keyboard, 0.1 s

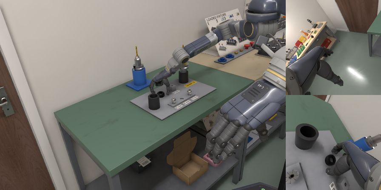R 38 630 1159, 0 100 0, -97 0 26, 63, tips 15 8 125, 24 85 126, 6 86 126, -10 40 66, -21 40 59. L 159 332 373, 0 100 0, 97 0 22, 96, tips 15 12 123, 21 -106 124, 4 -106 125, -13 -107 122, -28 -104 102. Base. Camera 660, -5 48 88, 100 9 0

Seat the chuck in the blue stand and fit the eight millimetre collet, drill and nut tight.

R> f1 x6 thumb 0 2 0 index 0 -2 0 middle 0 -2 0
